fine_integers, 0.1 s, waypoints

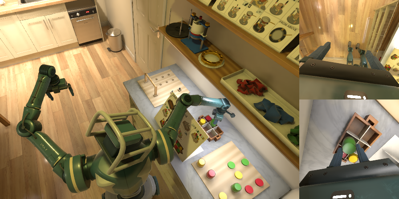R 226 -730 117, 0 0 -100, -82 58 0, 42. L 530 262 418, 0 0 -100, 0 -100 0, 110. Base. Camera -290 -24 1274, 58 -20 -79, -31 -95 1
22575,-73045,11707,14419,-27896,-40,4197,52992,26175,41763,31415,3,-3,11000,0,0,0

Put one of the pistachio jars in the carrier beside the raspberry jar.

22563,-73080,8021,14272,-27991,0,2993,52987,26192,41760,31416,3,-3,11000,-72,-17,1
